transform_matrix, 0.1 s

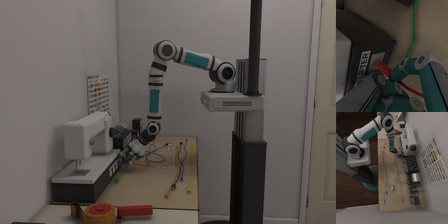R 596 105 40, 63 -5 -78, -58 63 -51, 23, tips 0 24 113, 9 -1 132, -16 -18 83, -5 8 132, -27 -8 147. Base. Camera 384 1657 561, -1 -99 -15, -100 1 0
matrix: -0.519 -0.582 0.626 0.596 -0.773 0.633 -0.053 0.105 -0.365 -0.511 -0.778 0.040; gripper: 0.023; thumb: 0.000 0.024 0.113; index: 0.009 -0.001 0.132; middle: -0.016 -0.018 0.083; ring: -0.005 0.008 0.132; little: -0.027 -0.008 0.147
base: 0.000 0.000 0.000

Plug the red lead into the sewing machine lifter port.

matrix: -0.496 -0.584 0.642 0.601 -0.782 0.622 -0.038 0.105 -0.377 -0.521 -0.766 0.040; gripper: 0.008; thumb: 0.000 0.028 0.107; index: 0.001 0.001 0.125; middle: -0.012 -0.017 0.093; ring: -0.001 0.001 0.127
